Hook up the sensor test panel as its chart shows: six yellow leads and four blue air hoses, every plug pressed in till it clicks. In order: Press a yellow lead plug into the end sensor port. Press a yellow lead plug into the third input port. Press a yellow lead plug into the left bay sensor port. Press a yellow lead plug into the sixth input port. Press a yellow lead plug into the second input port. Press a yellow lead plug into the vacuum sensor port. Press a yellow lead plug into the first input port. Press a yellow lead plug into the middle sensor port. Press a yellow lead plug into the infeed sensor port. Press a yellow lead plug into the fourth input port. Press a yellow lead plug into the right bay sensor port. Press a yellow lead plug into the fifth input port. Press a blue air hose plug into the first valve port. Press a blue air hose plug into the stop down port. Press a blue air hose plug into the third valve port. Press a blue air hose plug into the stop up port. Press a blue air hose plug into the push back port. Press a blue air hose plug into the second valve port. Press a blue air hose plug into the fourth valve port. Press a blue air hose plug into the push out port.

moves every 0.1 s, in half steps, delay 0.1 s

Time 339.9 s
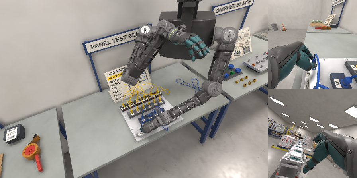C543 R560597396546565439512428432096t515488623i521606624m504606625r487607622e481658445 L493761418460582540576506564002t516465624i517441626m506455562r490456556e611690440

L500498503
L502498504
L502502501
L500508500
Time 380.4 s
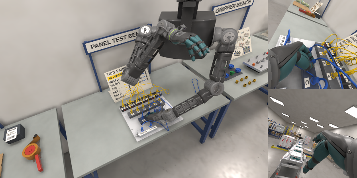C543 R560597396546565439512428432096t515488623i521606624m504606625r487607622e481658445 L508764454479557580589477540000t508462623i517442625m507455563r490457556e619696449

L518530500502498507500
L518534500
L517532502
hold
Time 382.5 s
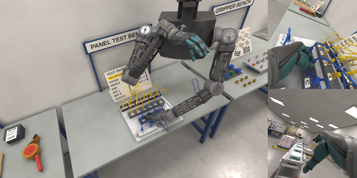C543 R560597396546565439512428432096t515488623i521606624m504606625r487607622e481658445 L508765454479557580588475541000t509462623i517441626m507455563r490457556e618696448

L504508501t506510501i499493500r500503507
Lt506511501i499491500m499501504r500501506
L504504501501500498500t505511501i499491500m499500502r500501507
Lt501505500i499496500m500500502r500501506
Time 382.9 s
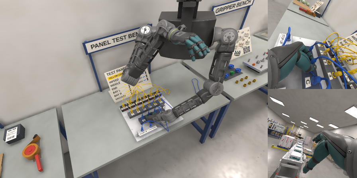C543 R560597396546565439512428432096t515488623i521606624m504606625r487607622e481658445 L508766454480556580588475540012t515472624i515434625m506456570r490459564e617696449

Lt500501500i500499500
L501496496t499499500i500501500m500500502
L506484478i500502500m500500502
L510468461500500500500r500500499
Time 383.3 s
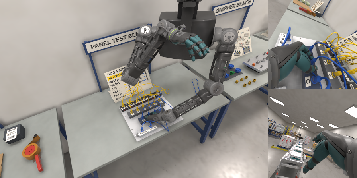C543 R560597396546565439512428432096t515488623i521606624m504606625r487607622e481658445 L509766453480556580588475540016t515474624i515431625m506456572r490460569e618696448

L517442459494504498500
L525420471487506497500m500500501
L529408507478510494500r500500499
L534414543474514493500r500500498
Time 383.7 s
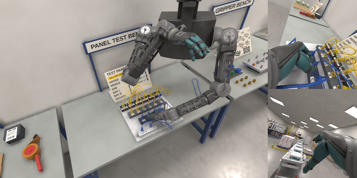C543 R560597396546565439511428432096t515488623i521606624m504606625r487607622e481658445 L514750447485565575589476539015t515474624i515433625m507457574r490460568e629693440

L544428562470516492500
L555446564468516491500
L567462564470516492500
L572476560468518494500
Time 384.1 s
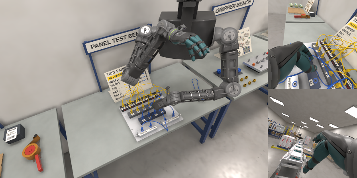C543 R560597396546565439512428432096t515488623i521606624m504606625r487607622e481658445 L524739458495579561592479534015t515474624i515433625m507457574r490460566e638691437

L575488554466518494500
L574494549466516494500
L571496546468514494500e542494507
L568498544467514495500
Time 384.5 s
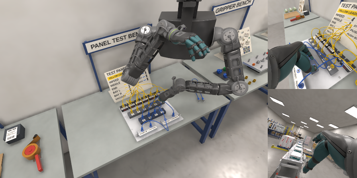C543 R560597396546565439512428432096t515488623i521606624m504606625r487607622e481658445 L542737470506593536595483528015t515474624i515433625m507457574r490460566e652689439

L568500544466514494500
L570504545466514494500
L570506545464514495500
L569506542466514497500
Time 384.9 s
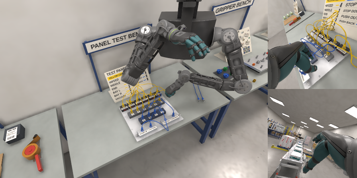C543 R560597396546565439512428432096t515488623i521606624m504606625r487607622e481658445 L556737478511599513596486523015t515474624i515433625m507457574r490460566e658689442

L570510545466514497500
L570514545464512498500e535496530
L569518542464512498500
L569522539463512500500
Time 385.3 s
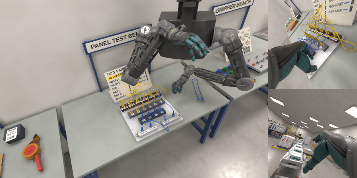C543 R560597396546565439512428432096t515488623i521606624m504606625r487607622e481658445 L573740487513598483598490516015t515474624i515433625m507457574r490460566e669688450

L572528539463512500500
L574530540463512500500
L574530540463510500500e526496531
L574532540465510501500e530492542
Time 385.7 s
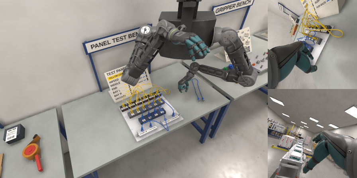C543 R560597396546565439512428432096t515488623i521606624m504606625r487607622e481658445 L587745494510591459599493510015t515474624i515433625m507457574r490460566e675687457

L575538539463510502500e538488554
L583544535463510502500e541482560
L587552528463510502500e529488546
L588558518465510504500e521490540
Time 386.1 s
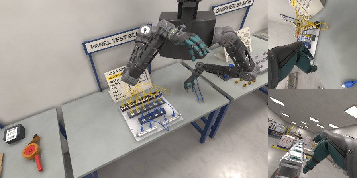C543 R560597396546565439512428432096t515488623i521606624m504606625r487607622e481658445 L604753501505577436600497504015t515474624i515433625m507457574r490460566e682684467

L581562507469508505500e512494535
L574560498476506503500
L559552488483504501500
L543540484490502499500
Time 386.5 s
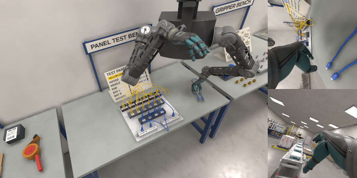C543 R560597396546565439512428432096t515488623i521606624m504606625r487607622e481658445 L622767501499560420600500498015t515474624i515433625m507457574r490460566e684683475

L524526491
L507512498
L500504500
hold
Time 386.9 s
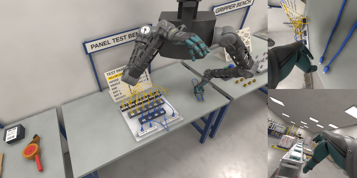C543 R560597396546565439512428432096t515488623i521606624m504606625r487607622e481658445 L625770500499559419600500498015t515474624i515433625m507457574r490460566e684684475

hold
hold
L497522500
L494542500
L492544501
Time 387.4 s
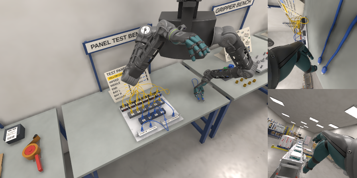C543 R560597396546565439512428432096t515488623i521606624m504606625r487607622e481658445 L624775500499559419600500498015t515474624i515433625m507457574r490460566e682686476

L494534500
L500518500500502500500
hold
hold
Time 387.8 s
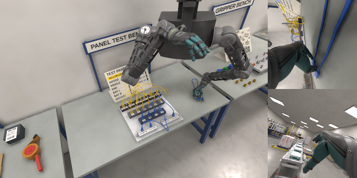C543 R560597396546565439512428432096t515488623i521606624m504606625r487607622e481658445 L623779500498559419600500498014t514474624i515433625m507457574r490460566e679688478

hold
Lt501495500i501505500
hold
Lt500495500i500505500
Lt500495500i500505500
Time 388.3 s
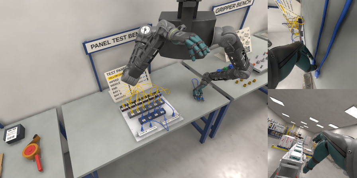C543 R560597396546565439512428432096t515488623i521606624m504606625r487607622e481658445 L624779500498559419600500497008t515470624i515436626m507457574r490460566e679688478

Lt500496500i500505500
Lt501495500i501506500
Lt500495500i501507500
Lt500497499i501505498
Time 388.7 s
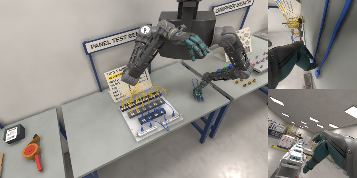C543 R560597396546565439512428432096t515488623i521606624m504606625r487607622e481658445 L623779500498559419600500497003t515466625i515439627m507457574r490460566e679688478

Lt501491497i502511496m500500498r500499498
Lt502485494i503517493m500500497r500500497
Lt502483493i503518493m500500497r500500497
L500502500t502483494i503519493m500500497r500500497
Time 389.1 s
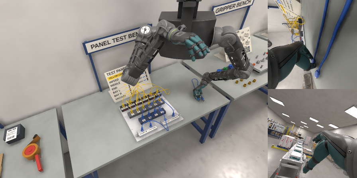C543 R560597396546565439512428432096t515488623i521606624m504606625r487607622e481658445 L623779500498559419600500497001t515465624i516441626m507456572r490460564e679688478

Lm500500497r500500497
Lm500500497r500500497
Lm500500497r500499497
hold
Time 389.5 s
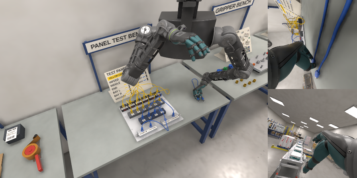C543 R560597396546565439512428432096t515488623i521606624m504606625r487607622e481658445 L623779500498559419600500497001t515465624i516441626m507456568r490460560e679688478

L501498498t502480493i504521492m500500497r500499497
L500478497t502478492i504523491m500500497
L496456499502498501500t502481493i503520492m500500497r500499498
L485438502507488501500t502488496i499514495m500499498e523480486
L471428506516480500500t505486496i500516494m500499498r500499499e521482492
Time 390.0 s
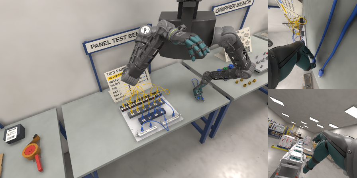C543 R560597396546565439511428432096t515488623i521606624m504606625r487607622e481658445 L623774499498559420600500498000t513464624i518441626m507456564r490458557e682686476

L457428507520474501500t505483494i503518493e516488500
L455438509519472503500t504480493i504520492e506496508
L471462506511482502500t503478492i504521491
L489488504t503480493i503519492r500499500
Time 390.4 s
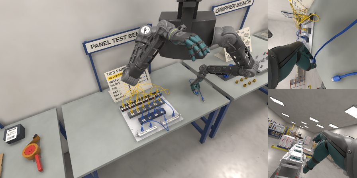C543 R560597396546565439512428432096t515488623i521606624m504606625r487607622e481658445 L616760501511570429599500516002t515465624i516441626m507455563r490457556e685683476

Lt502483494i500518493
Lt502490497i499511496
Lt503490497
L494492500503496500500t503487495i502513495
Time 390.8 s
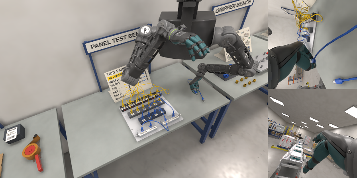C543 R560597396546565439512428432096t515488623i521606624m504606625r487607622e481658445 L615759502513571431598500519002t515465624i516441626m507455562r490456556e685683476

L475472505511486502500t503484494i503516494
L458454509519476506500
L452448509523472507500t502484495
L455448509525470508500
